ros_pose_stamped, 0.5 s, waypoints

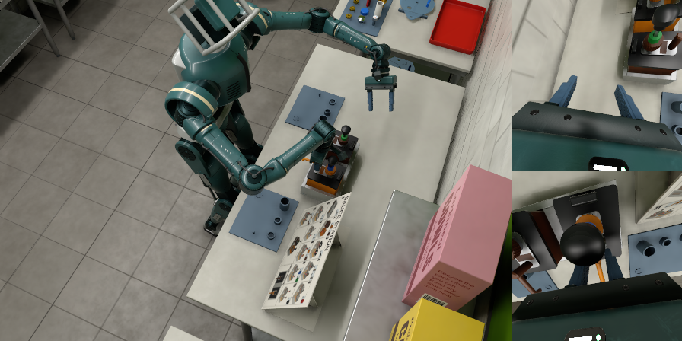R 477 -81 162, 0 0 -100, 0 -100 0, 28. L 618 211 227, 34 -61 -72, -90 -1 -43, 70. Base. Camera 664 -1018 1679, -22 46 -86, 91 41 -2
right_pose: {position: {x: 0.4770, y: -0.0807, z: 0.1621}, orientation: {x: -1.000, y: 0.001, z: 0.001, w: 0.000}}
right_gripper: {position: 0.0284}
left_pose: {position: {x: 0.6179, y: 0.2114, z: 0.2272}, orientation: {x: 0.606, y: -0.701, z: 0.368, w: 0.074}}
left_gripper: {position: 0.0697}
base: {forward: 0.0000, left: 0.0000, turn_left: 0.000}

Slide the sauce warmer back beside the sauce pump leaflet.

right_pose: {position: {x: 0.4545, y: -0.0692, z: 0.2047}, orientation: {x: -0.999, y: 0.001, z: -0.051, w: -0.002}}
right_gripper: {position: 0.0699}
